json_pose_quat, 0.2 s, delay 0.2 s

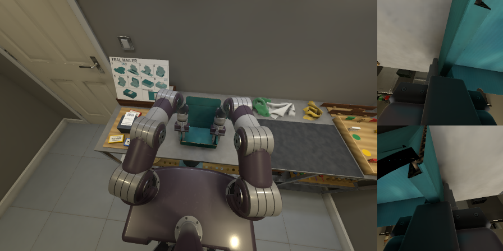R 417 -138 23, -41 1 -91, -4 -100 1, 21. L 410 99 36, -43 2 -90, -3 -100 0, 14. Base. Head 6 58. Camera 6 7 859, 53 6 -85, 10 -99 0
{"right": {"position": [0.417, -0.138, 0.023], "rotation": [0.001, -0.977, 0.018, 0.210], "gripper": 0.021}, "left": {"position": [0.410, 0.099, 0.036], "rotation": [0.006, -0.975, 0.016, 0.220], "gripper": 0.014}, "base": [0.000, 0.000, 0.000], "head": [0.104, 1.011]}

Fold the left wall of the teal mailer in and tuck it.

{"right": {"position": [0.414, -0.138, 0.016], "rotation": [0.001, -0.972, 0.018, 0.235], "gripper": 0.020}, "left": {"position": [0.409, 0.099, 0.017], "rotation": [0.006, -0.974, 0.021, 0.225], "gripper": 0.009}, "base": [0.000, 0.000, -0.001]}
